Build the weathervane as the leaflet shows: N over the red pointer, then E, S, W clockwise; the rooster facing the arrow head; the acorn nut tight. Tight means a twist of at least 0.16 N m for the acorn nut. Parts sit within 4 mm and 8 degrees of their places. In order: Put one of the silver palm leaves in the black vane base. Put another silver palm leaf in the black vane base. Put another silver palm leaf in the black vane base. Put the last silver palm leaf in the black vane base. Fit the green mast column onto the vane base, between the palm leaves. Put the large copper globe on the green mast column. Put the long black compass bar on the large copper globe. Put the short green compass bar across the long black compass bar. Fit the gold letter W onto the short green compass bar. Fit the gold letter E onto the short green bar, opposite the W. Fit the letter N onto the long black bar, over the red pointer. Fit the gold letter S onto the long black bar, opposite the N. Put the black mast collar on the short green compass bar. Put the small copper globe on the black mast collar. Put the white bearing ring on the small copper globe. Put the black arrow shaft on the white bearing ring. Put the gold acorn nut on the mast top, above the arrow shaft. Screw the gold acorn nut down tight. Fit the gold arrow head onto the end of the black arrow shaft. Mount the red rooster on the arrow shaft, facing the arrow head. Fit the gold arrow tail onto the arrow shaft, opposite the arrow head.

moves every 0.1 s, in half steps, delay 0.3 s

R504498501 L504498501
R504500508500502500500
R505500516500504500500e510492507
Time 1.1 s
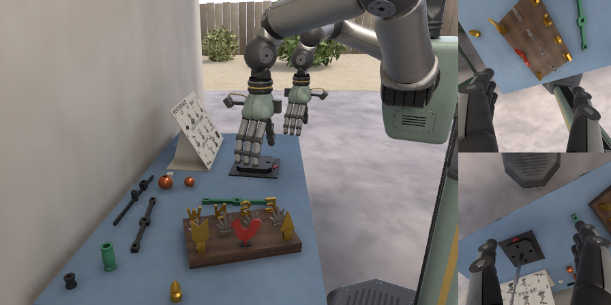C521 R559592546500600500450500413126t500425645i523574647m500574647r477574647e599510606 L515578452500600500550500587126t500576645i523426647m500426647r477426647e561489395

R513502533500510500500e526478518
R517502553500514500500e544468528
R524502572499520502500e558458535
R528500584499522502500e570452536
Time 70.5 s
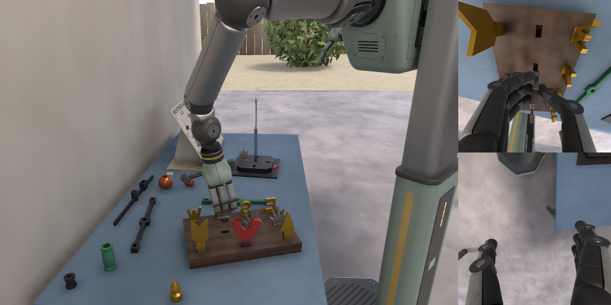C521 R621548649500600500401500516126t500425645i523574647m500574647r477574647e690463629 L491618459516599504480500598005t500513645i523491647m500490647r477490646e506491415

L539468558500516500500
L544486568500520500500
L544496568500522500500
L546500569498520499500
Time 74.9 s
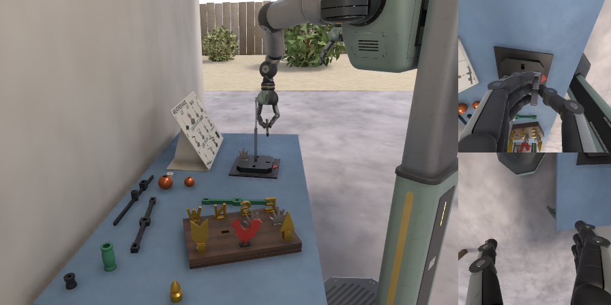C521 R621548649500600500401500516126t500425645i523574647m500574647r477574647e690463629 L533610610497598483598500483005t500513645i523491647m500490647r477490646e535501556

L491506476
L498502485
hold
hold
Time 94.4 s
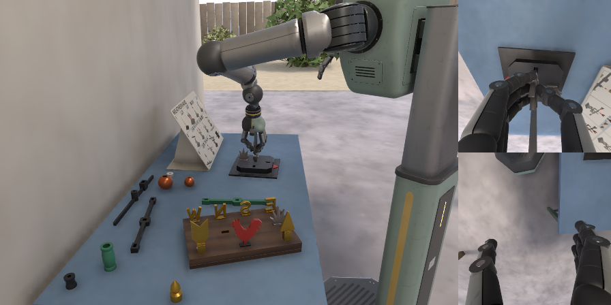C521 R621565649500600500401500516126t500425645i523574647m500574647r477574647e690479629 L522627576504599516402501521005t500510644i523494646m500488647r477491646e488528503

L501502498t500493497i500499500m500514494r500502499
hold
hold
Lt500492497r500502500
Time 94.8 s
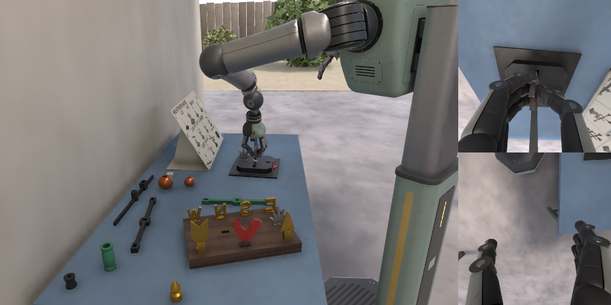C521 R621565649500600500401500516126t500425645i523574647m500574647r477574647e690479629 L522630576504599517402500521005t500510644i523494646m500488647r477491645e489529503

hold
L499498496
hold
hold
L499498497
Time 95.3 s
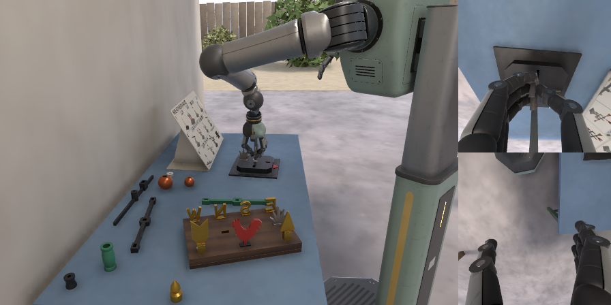C521 R621565649500600500401500516126t500425645i523574647m500574647r477574647e690479629 L522630576504598517402500521005t500510644i523493645m500488647r477490646e489529503

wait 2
L499498497506504500500
L497498495511510497500i500499501r500502499
L496498492514512496500
L496498492514512496500
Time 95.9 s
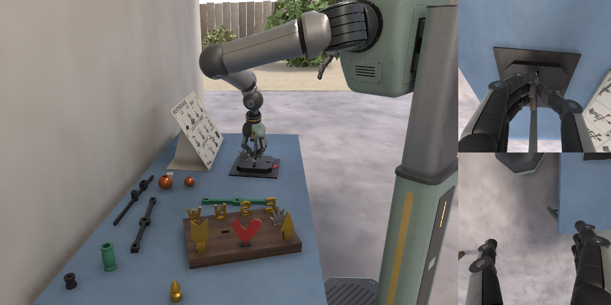C521 R621565649500600500401500516126t500425645i523574647m500574647r477574647e690479629 L522630576504598517402500521005t500510644i523493645m500488647r477490646e488529502

L495498494514512496500
L495498494516510497500
L495500496516510497500
L495502496514510496500
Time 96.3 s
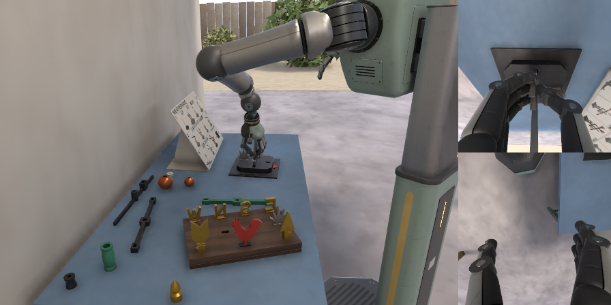C521 R621564649500600500401500516126t500425645i523574647m500574647r477574647e690479629 L521630576509596526405500530005t500510644i523493646m500488647r477491646e486530494

hold
L499498497503502499500
hold
L501498498
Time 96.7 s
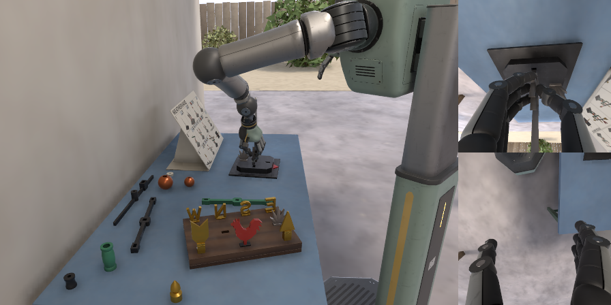C521 R621564649500600500401500516126t500425645i523574647m500574647r477574647e690479629 L520630575513593535407499537005t500510644i523493646m500488647r477491646e485531487

hold
L501502496
L504506495
L503506497
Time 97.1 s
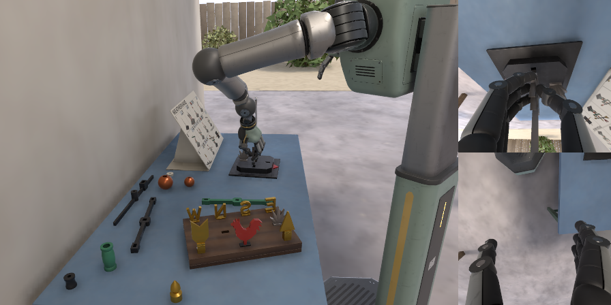C521 R621565649500600500401500517126t500425645i523574647m500574647r477574647e690479629 L520630575514593535407500537005t500510644i523493646m500488647r477491646e485531487

L501504498
L501502498
L501504498
L501504498
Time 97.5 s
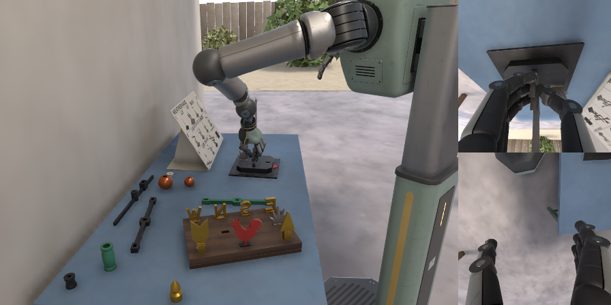C521 R621564649500600500401500516126t500425645i523574647m500574647r477574647e690479629 L520631575514593535407500537005t500510644i523493646m500488647r477491646e485531487

L501506498
L501508498
L501498498t500491497i500501500r500503499
Lt500490496m500515494
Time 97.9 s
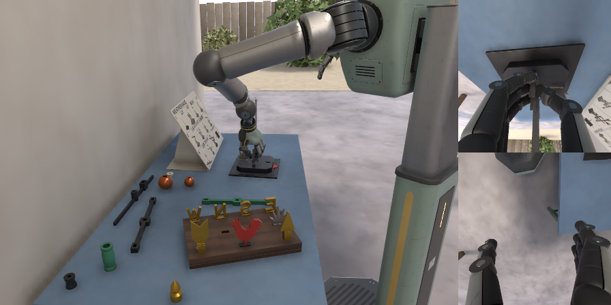C521 R621564649500600500401500516126t500425645i523574647m500574647r477574647e690479629 L520632575514593535407500537005t500510644i523493646m500488646r477491646e486532487

hold
hold
hold
hold
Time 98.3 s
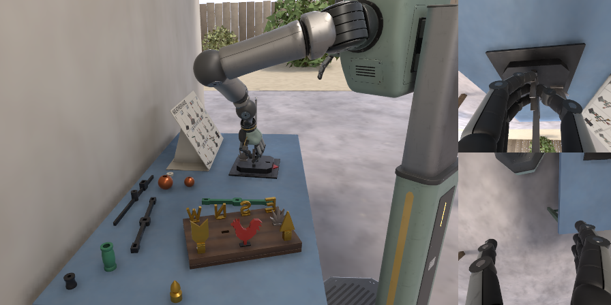C521 R621565649500600500401500516126t500425645i523574647m500574647r477574647e690479629 L520632575514593535407500537005t500510645i523493646m500488646r477491646e486532487

hold
L501498498
L501496498501502503500
L501494498
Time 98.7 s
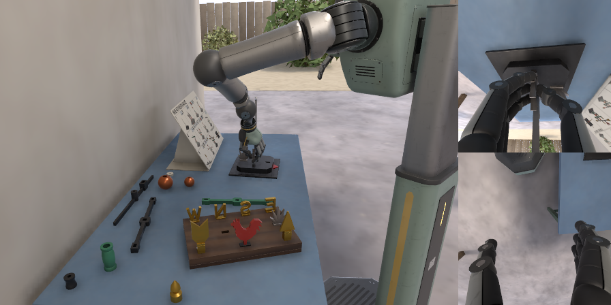C521 R621564649500600500401500516126t500425645i523574647m500574647r477574647e690479629 L520632575514593535407500537005t500510645i523493646m500488646r477491646e486532487

L502494501t500488495i500502499m500516493r500504498
L502496501501500503500
hold
L501498498499502502500
